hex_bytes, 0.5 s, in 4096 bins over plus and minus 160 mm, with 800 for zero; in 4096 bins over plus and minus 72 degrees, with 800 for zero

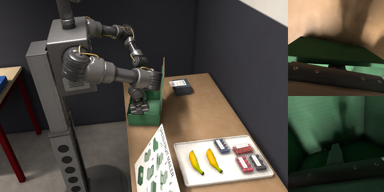R -59 1018 1275, 18 98 -4, 98 -18 -4, 0. L -47 1018 1525, 19 98 3, 98 -19 -4, 0. Base. Camera 1835, -3 55 84, 100 5 0

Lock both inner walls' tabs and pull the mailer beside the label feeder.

79DB4F8A97FB813782FFF77EA4F86E80781C783FFF800800800
